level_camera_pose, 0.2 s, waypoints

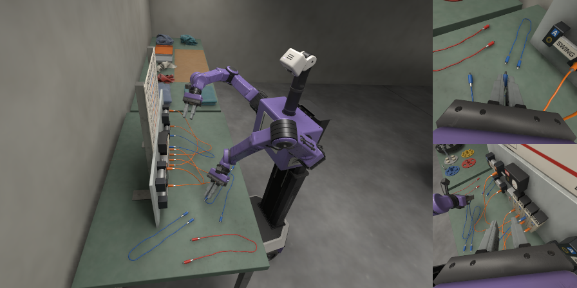R -97 652 1005, -20 67 -72, -96 0 26, 28. L 33 862 660, -44 68 -59, -80 0 60, 10. Base. Camera 954, 5 64 77, 100 -8 0
R476663501480567428404500526028 L508716415456568441420500560010 B500500500

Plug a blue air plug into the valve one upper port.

L511708421454570445423501564000
